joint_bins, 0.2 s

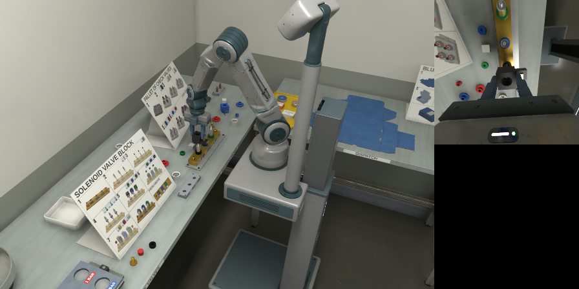R joints -37 24 -47 135 33 33 53, 407 -22 140, 0 0 -100, -100 -3 0, 40. Torso joints 611. Base. Camera -262 1230 1148, 33 -73 -60, -91 -42 1

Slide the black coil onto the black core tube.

131 130 132 129 132 125 125 65 128 128 128 128
